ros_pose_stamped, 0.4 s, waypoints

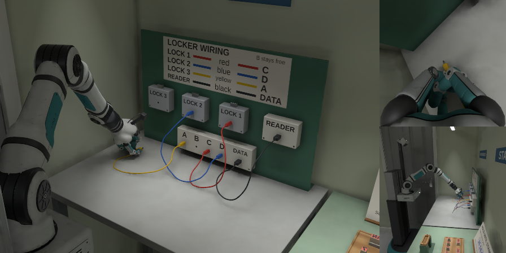R 773 251 31, 66 -10 -74, -73 11 -67, 32, tips 0 20 121, -21 6 83, 15 22 146, -15 21 146, 11 14 100. Base. Camera -394 -711 788, 77 48 -41, 53 -85 1
pose: {position: {x: 0.7726, y: 0.2507, z: 0.0305}, orientation: {x: -0.610, y: 0.706, z: -0.274, w: 0.233}}
gripper: {position: 0.0322}
thumb: {thumb_x: 0.0000, thumb_y: 0.0199, thumb_z: 0.1209}
index: {index_x: -0.0208, index_y: 0.0058, index_z: 0.0833}
middle: {middle_x: 0.0152, middle_y: 0.0217, middle_z: 0.1463}
ring: {ring_x: -0.0154, ring_y: 0.0208, ring_z: 0.1463}
little: {little_x: 0.0112, little_y: 0.0137, little_z: 0.1001}
base: {forward: 0.0000, left: 0.0000, turn_left: 0.000}

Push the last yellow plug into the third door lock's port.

gripper: {position: 0.0160}
thumb: {thumb_x: 0.0000, thumb_y: 0.0273, thumb_z: 0.1073}
index: {index_x: -0.0196, index_y: 0.0064, index_z: 0.0918}
middle: {middle_x: 0.0051, middle_y: 0.0078, middle_z: 0.1401}
ring: {ring_x: -0.0049, ring_y: 0.0069, ring_z: 0.1400}
little: {little_x: 0.0172, little_y: 0.0093, little_z: 0.0951}
